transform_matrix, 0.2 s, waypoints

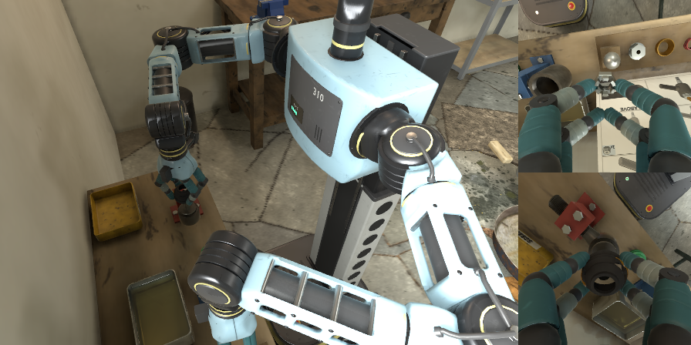R 410 -57 160, 0 0 -100, -71 70 0, 31, tips 19 -24 130, 19 24 130, -19 24 130, -19 -24 130. L 417 304 194, 0 0 -100, 16 99 0, 19, tips 19 18 131, 19 -17 131, -19 -7 127, -19 7 128. Base. Camera 457 494 778, -28 -63 -72, -91 41 0
right matrix: -0.703 -0.712 -0.002 0.410 -0.712 0.703 0.001 -0.057 0.001 0.002 -1.000 0.160; gripper: 0.031; thumb: 0.019 -0.024 0.130; index: 0.019 0.024 0.130; middle: -0.019 0.024 0.130; ring: -0.019 -0.024 0.130
left matrix: -0.987 0.158 -0.003 0.417 0.158 0.987 0.000 0.304 0.002 0.000 -1.000 0.194; gripper: 0.019; thumb: 0.019 0.018 0.131; index: 0.019 -0.017 0.131; middle: -0.019 -0.007 0.127; ring: -0.019 0.007 0.128
base: 0.000 0.000 0.000

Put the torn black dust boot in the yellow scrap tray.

right matrix: -0.703 -0.711 -0.003 0.410 -0.711 0.703 0.000 -0.058 0.002 0.002 -1.000 0.178; gripper: 0.016; thumb: 0.019 -0.003 0.123; index: 0.021 -0.008 0.115; middle: -0.017 -0.007 0.115; ring: -0.017 0.008 0.115
left matrix: -0.987 0.158 -0.003 0.416 0.158 0.987 0.000 0.304 0.002 -0.001 -1.000 0.195; gripper: 0.003; thumb: 0.019 0.009 0.128; index: 0.021 -0.003 0.126; middle: -0.019 -0.005 0.126; ring: -0.019 0.004 0.126
